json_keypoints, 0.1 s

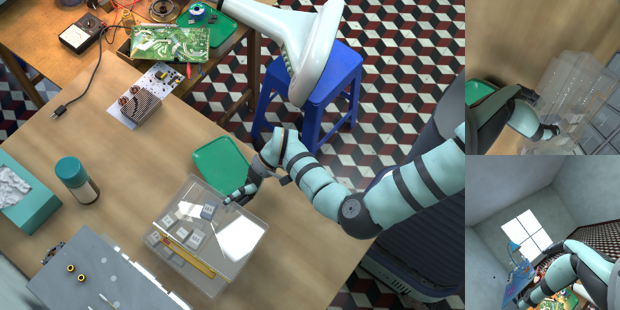R 446 80 580, 76 64 -12, 65 -76 3, 81, tips 13 -10 103, 18 89 104, 3 89 105. L 427 540 118, 27 96 -1, 0 1 100, 43, tips 14 -14 105, 17 -70 105, 3 -70 105. Camera 111 849 1254, 31 -33 -89, -78 -63 -4
{"right": {"points": [355.2, 2.4, 594.6, 413.2, 117.8, 578.7, 478.7, 41.5, 581.7], "thumb": [12.6, -10.2, 103.3], "index": [17.8, 89.0, 104.3], "middle": [3.4, 89.5, 105.3]}, "left": {"points": [394.5, 424.3, 119.1, 426.9, 540.0, 150.1, 426.9, 539.6, 86.7], "thumb": [14.4, -13.8, 104.6], "index": [16.5, -70.0, 105.0], "middle": [2.5, -69.6, 104.8]}}

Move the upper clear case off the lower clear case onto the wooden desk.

{"right": {"points": [355.1, 2.1, 594.6, 413.0, 117.6, 578.8, 478.5, 41.2, 581.8]}, "left": {"points": [394.2, 424.0, 118.7, 426.5, 539.6, 143.3, 426.6, 539.6, 94.4], "thumb": [16.2, -47.6, 93.4], "index": [16.7, -46.1, 100.4], "middle": [3.3, -55.2, 101.8]}}
